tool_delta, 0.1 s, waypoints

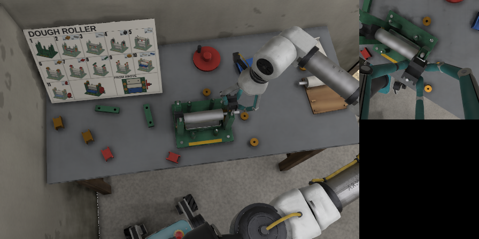R 176 998 391, -16 99 0, 98 16 14, 28, tips 0 -27 201, 13 10 200, -14 10 200. Base. Camera 1179, 0 95 31, 100 0 0

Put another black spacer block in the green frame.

R500498503498502499485t500520495i494486496m506485496 B500500500
